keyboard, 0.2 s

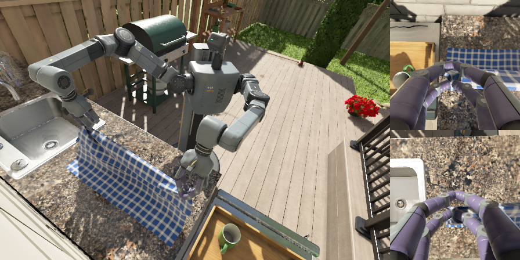R -409 651 644, 12 97 21, 87 0 -50, 0, tips 22 -5 177, 22 8 178, -22 6 176, -22 -14 177. L 58 647 331, -21 90 -37, -87 0 50, 0, tips 22 4 177, 22 -8 177, -22 -17 175, -22 3 174. Camera 864, 10 69 71, 99 -14 0

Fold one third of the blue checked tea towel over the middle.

R> d13 f13 w23 i1 l1 L> d13 f13 w23
